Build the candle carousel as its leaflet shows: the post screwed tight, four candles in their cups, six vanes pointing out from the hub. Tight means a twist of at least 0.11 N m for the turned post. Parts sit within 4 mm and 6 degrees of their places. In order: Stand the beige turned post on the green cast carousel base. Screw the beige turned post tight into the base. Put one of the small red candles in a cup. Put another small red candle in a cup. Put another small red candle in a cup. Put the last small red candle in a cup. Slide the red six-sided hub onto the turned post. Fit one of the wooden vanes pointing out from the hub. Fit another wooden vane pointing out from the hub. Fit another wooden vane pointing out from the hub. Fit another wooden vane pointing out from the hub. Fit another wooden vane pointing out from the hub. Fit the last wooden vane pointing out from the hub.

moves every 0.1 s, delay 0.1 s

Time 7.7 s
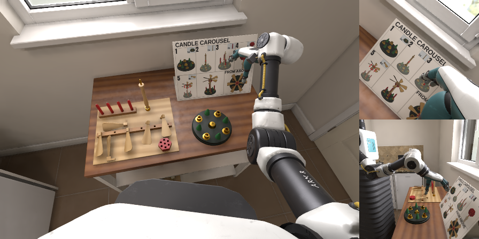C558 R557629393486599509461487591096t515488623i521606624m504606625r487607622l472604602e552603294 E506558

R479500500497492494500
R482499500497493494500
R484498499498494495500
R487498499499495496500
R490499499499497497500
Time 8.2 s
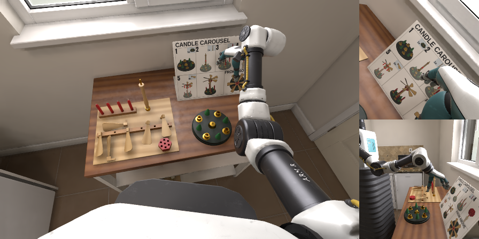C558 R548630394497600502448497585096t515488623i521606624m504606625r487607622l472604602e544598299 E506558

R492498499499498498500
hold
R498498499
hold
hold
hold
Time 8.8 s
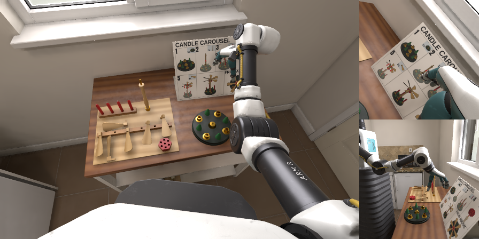C558 R545630394500600501445499584096t515488623i521606624m504606625r487607622l472604602e542597300 E506558

hold
R498498498
R498497498
R498496498
R498497498
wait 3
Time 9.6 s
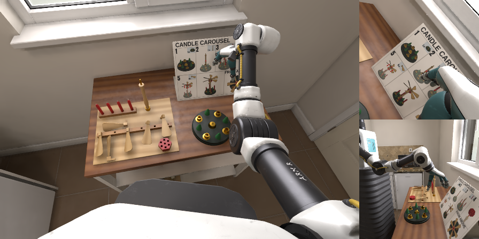C558 R545629393500600501445499584096t515488623i521606624m504606625r487607622l472604602e542598299 E506558

hold
Ri501500500r500495501
Rm501500500r500472499l501485506
Ri502500500m502500500r501440477l505454502
Rr502442452l507437478
Rr505467448l506453454
Rr503492468l504481457
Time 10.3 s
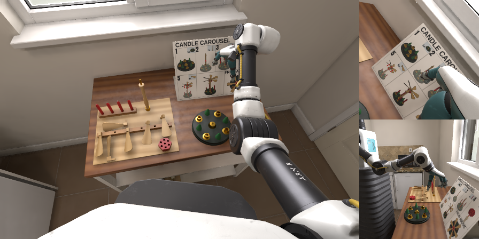C558 R545629393499600501445499584096t515488623i523606624m506606625r490542587l477546594e542598299 E506558

Rr500499492l500500480
Rr500500498l501500496
Rr499500498l501501497 E495498
E473493
Rl500500498 E442484
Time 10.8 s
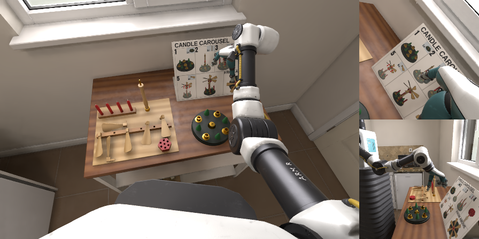C558 R543629394500600501444499583096t515488623i523606624m506606625r490540567l479539561e541598300 E506558

E411475
E395471
E398472
Rl500501500 E421478
hold
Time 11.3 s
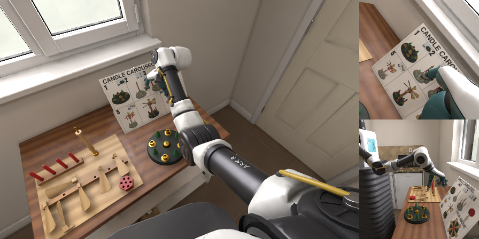C551 R465632395499600500412499548096t515488623i523606624m506606625r490540566l479538560e506600311 E479551

hold
hold
hold
hold
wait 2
B500501500
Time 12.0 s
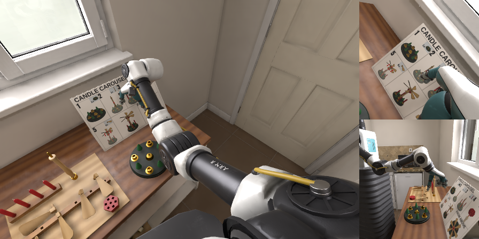C549 R447632390499600500408499538096t515488623i523606624m506606625r490540566l478539560e497601311 E472549

B498507502
B496515504
B494524505
B492532507
B490539509
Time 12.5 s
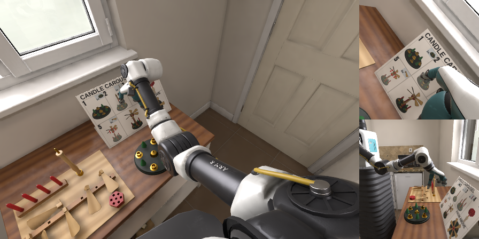C549 R446632389499600500408499538096t515488623i523606624m506606625r490540566l478539560e497601310 E472549

B489545511
B488550511
B487554512
B486554513
B486553513
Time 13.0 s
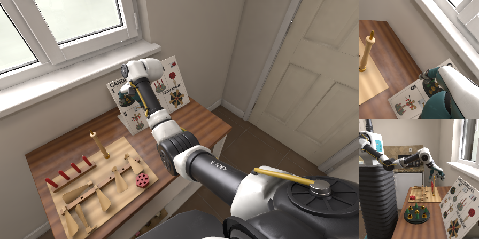C549 R447632390499600500408499538096t515488623i523606624m506606625r490540566l478539560e500601312 E472549

B487552512
B488549511
B489545510
B491539509
B492532507
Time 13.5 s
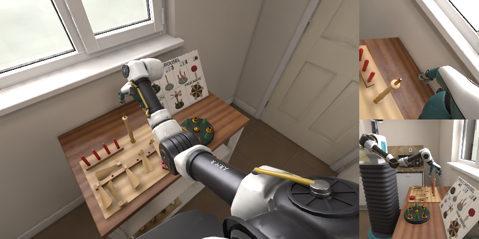C549 R447632390499600500408499538096t515488623i523606624m506606625r490540566l478539560e500601313 E472549

B494524505
B496515504
B498506502
hold
hold
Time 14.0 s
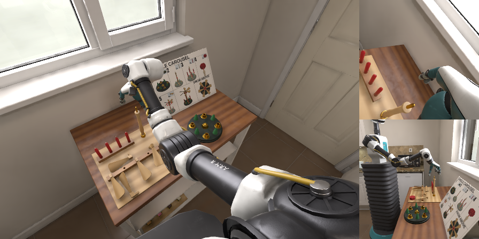C549 R448632391500600500408499538096t515488623i523606624m506606625r490540566l478539560e499601312 E472549

hold
hold
hold
hold
hold
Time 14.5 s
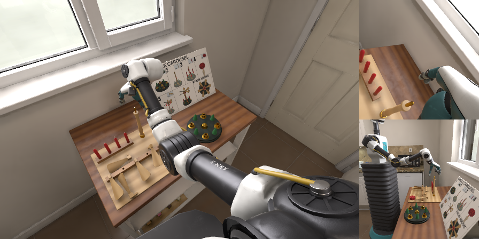C549 R447632390499600500408499538096t515488623i523606624m506606625r490540566l478539560e497601311 E472549

hold
R500504499t500504501i501494501m500495500
R499510499t500512501i500485501m500488500
R499518498500499500500i500486501m500488500
R500522498t500513500i500489500m500488500
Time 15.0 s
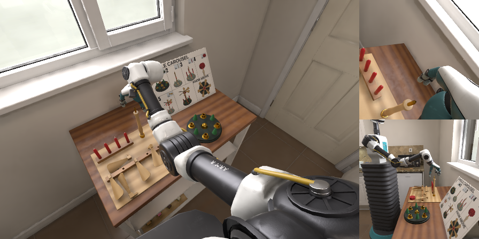C549 R447635390499600500408499538086t515496624i523594626m506598625r490540566l478539560e497601311 E472549

R501523498t500512500i500489500m500488500
R501520499t500513500i500489500m500488500
R500516499t500512500i500490500m500488500
R500512499t500506500i500499500m500498500r500501499l501500499
R500506498t501518498i500493499m500493498r500501498l501500498
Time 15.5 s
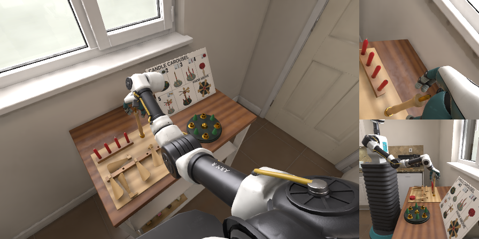C549 R447647390499600500407499537050t515514624i523578626m506580625r490540566l478539560e499603310 E472549

R500501498t500502500i500497500m500498500r500501500l501500500
Rt501513498i500490499m500490499r500500498l500500499
Rt499494501i500502500m501500501r500500501l500500501
R499498499500500499500
Rt499492501
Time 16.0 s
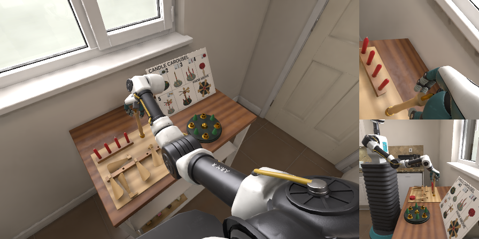C549 R447648390499600500407499538036t515523624i523574625m506574625r490540565l479539559e499603309 E472549

hold
hold
Rt500506500i500496500m500495500
hold
Ri500496500m500495500
Rt500505500i500496500m500495500
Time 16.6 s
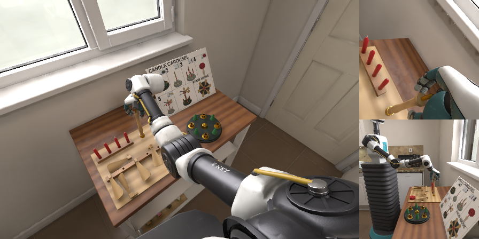C549 R447648390500600500407500538036t515522624i523573625m507572625r490540566l479539560e499603310 E472549

Rt500504500i500496500m500495500
Rt500504500i500496500m500495500
Rt500504500i500496500m500495500
Rt500505500i500496500m500495500
Rt500505500i500496500m500495500
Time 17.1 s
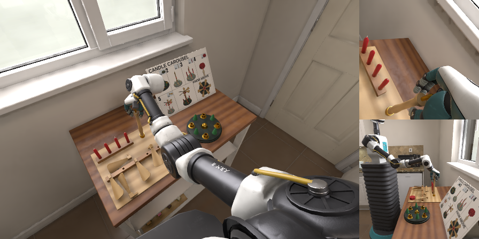C549 R447648390500600500407500538023t515528625i523567625m507565625r490540566l479539560e499603310 E472549

Rt500504500i500496500m500495500
Rt500505500i500496500m500495500
Rt500505500i500496500m500495500
Rt500505500i500496500m500495500
Rt500499499i500496500m500500499
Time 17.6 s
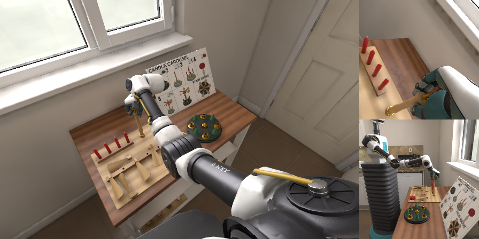C549 R447648390500600500407500538011t515534625i523561625m507559626r490540566l479539560e498603310 E472549

R500494498t500499499i500496500
R500486498i500495500
R500480499t500509498i500499499m499495499r500500499
R501478498t501515496i499497498m499493498r500500497l500500497
R501482498t501512498i499499499m499495499
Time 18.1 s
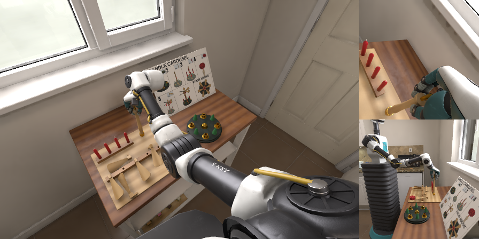C549 R447643390500600500407500538009t515534624i524558625m506558625r490540566l479539560e498603310 E472549

R500490499t501510497i499496498m500495498r500500497l501500497
R499496499t501511497i499494498m500494497r500500497l501501498
Rt501512496i499493498m500492497l501501498
Rt501514495i498492497m500492496r500500497l500500498
R501497498t501516494i498491497m500491496l500500498
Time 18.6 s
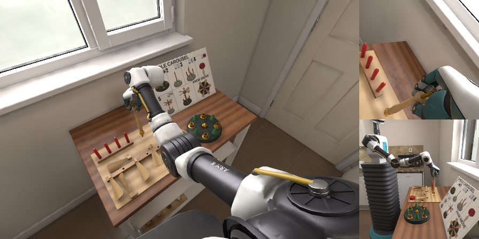C549 R448640390500600500407500538007t515536624i524559625m506557625r490540561l479540555e498602310 E472549

R505494499r500501497l500500498
R511490501500499500500m499491496l500501498
R522483502501498500500r500501498l500501498
R533477503
R545475506500498501500r500501498l500501499
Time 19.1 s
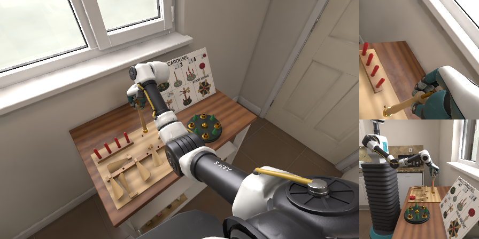C549 R454635391500600501407500536007t515536624i524559625m506557625r490541558l478541552e501603311 E472549

R554477510500497501500
R561484512501496500500
R563492511500496500500
R562498509500496500500
R562498509501496500500
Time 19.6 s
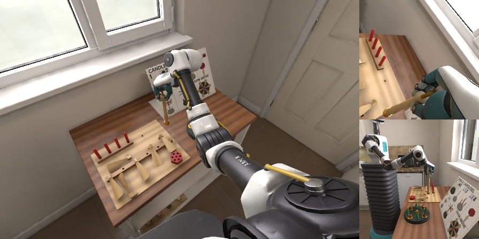C549 R483628396499600502405499531007t515536624i524559625m506557625r490542556l478542551e522605317 E472549

R561499509501496500500
R561499510500496501500
R561503510500497501500
R560507509501497500500
R551510507501497500500
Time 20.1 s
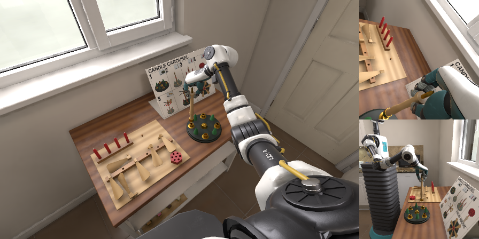C549 R516629402498600503403497524007t516536624i524559625m506556625r490542556l478542551e547600321 E472549

R543511506501497500500
R529509504
R517506501t500515495m500491495r499501500
R507502499
hold
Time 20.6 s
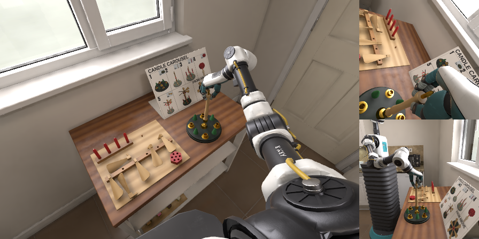C549 R532635405498600504402497521007t515536624i524559625m506556625r490542556l478542551e556595322 E472549

hold
R500500498500499501500
R500502498
R500503498500500501500
R499502498
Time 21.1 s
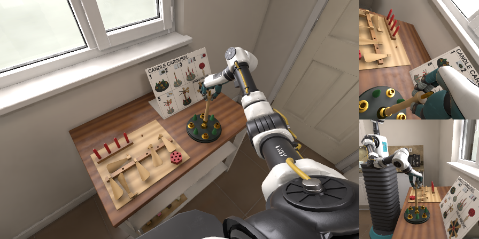C549 R533636405497600504402496520007t515536624i524559625m506556625r490543556l478542551e557595322 E472549

hold
hold
hold
R499498498500500501500
R499499497
hold
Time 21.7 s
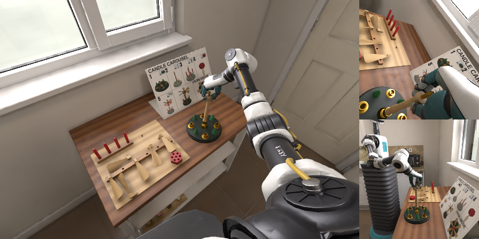C549 R532637404495600503402495520007t515536624i524559625m506556625r490543556l478542551e557595322 E472549

R499498498500501500500
hold
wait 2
R500499498
R500500498500499499500
R499502498
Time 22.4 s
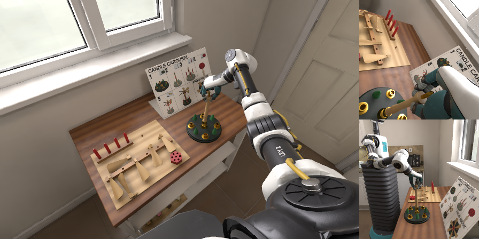C549 R532637404495600503402495521007t515536624i524559625m506556625r490543556l478542551e557595321 E472549

R498502498500500500500
hold
Rt500514496i498491497m499490495
R500498498
hold
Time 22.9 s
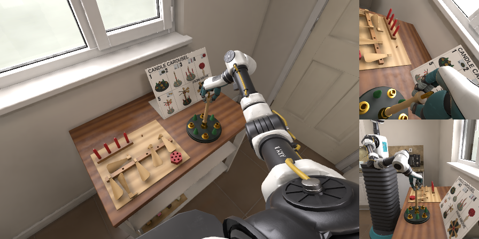C549 R532639404496600503402495521007t515536624i524559625m506556625r490543556l478542551e556596321 E472549

hold
R500499499
R500501499
R499502499
R499502498500501500500
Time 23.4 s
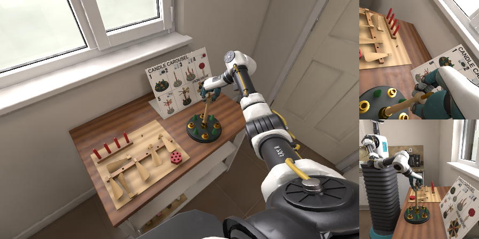C549 R532640405496600503402495521007t515536625i523559625m506556625r490543556l478542551e556595322 E472549

R499501498500504500500
R500500498500509500500t499515495
R501500498500518500500
R501500498500527500500
R501500498500536500500
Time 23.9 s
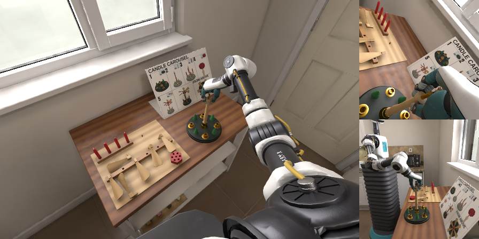C549 R532640404496600503408495538007t515535625i523559625m506555625r490543556l478542551e559599318 E472549

R500500498500542500500
R500500498500546500500
R499500498501547500500
R499500498501548499500
R499500498500550499500
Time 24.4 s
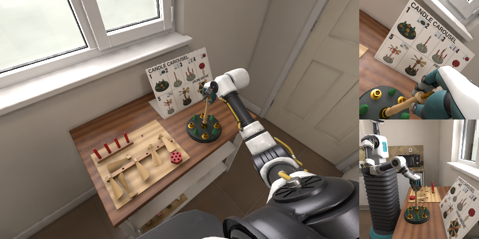C549 R532640404499600505460495592007t515536625i523559625m506556625r490543556l478542551e562610306 E472549

R499500498500553500500
R499501498500556499500
R499501498500558499500
R499501499499559499500
R499501499499559499500
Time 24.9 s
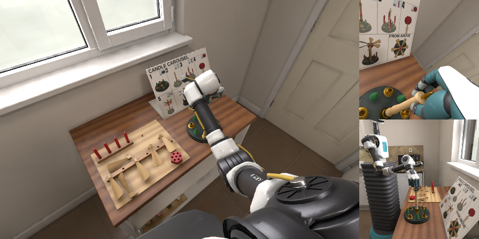C549 R532640404503600503553496585007t515535625i523559625m506556625r490543556l478542551e538617305 E472549

R499500499500555499500
R499500499500550499500
R499500498499542499500
R499500498499534499500
R499500498500525499500
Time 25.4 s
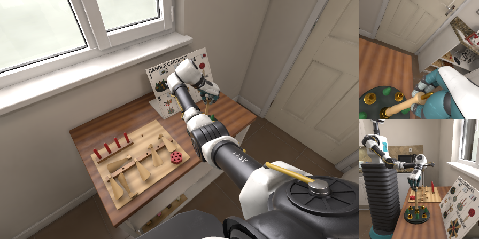C549 R532640404504600499599496514007t514535625i523558625m506556625r490543556l478542551e518601320 E472549

R499500498500517499500
R499500497500509500500
hold
Rt502515495m500490495
hold
hold
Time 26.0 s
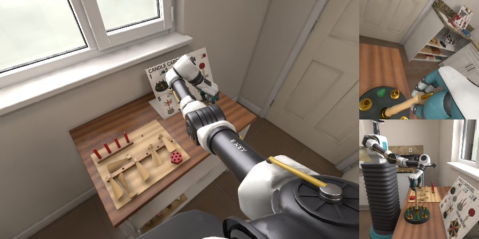C549 R531640404504600498600495493007t514535625i524558625m506556625r490543556l478542551e514590326 E472549

R499499498t501509497i499495498m500494497
Rt500502500i500499500m500499500
Rt500498500i500502500m500502500
R500499498500499500500t500496500i500504500m500504500
R500499498500492501500t500492500i500508500m500509500r500499501l500499501
R500499498500483502500t501487500i500514500m500516500r500498504l500500503
R501498498500473504500t501491500i500509500m500512500r500499503l500499504
R502497498499466505500i500504500m500506500r500499507l501498506
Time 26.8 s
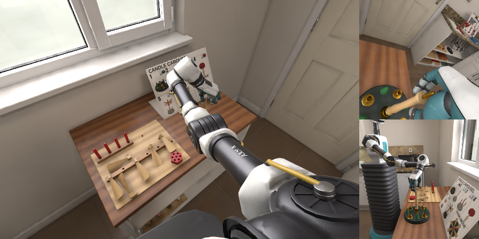C549 R531641403502600498600498510030t514524625i524570625m506569625r490541559l478542553e516596323 E472549

R502496498498458506500l501498503
R501497499497449507500l500500502
R501496500495444507500r500500502l500500502
R500496501494442505500r500500502
R499496501493441504500
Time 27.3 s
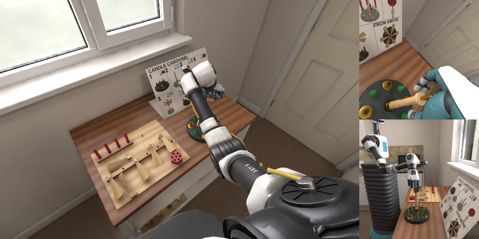C549 R532640404495599490558511581035t515522625i524572625m506572625r490540565l478540558e532611312 E472549

R498496501492441503500
R498496501492444501500l501499500
R498496501492445500500
R498496500492447498500
R498496499493447497500
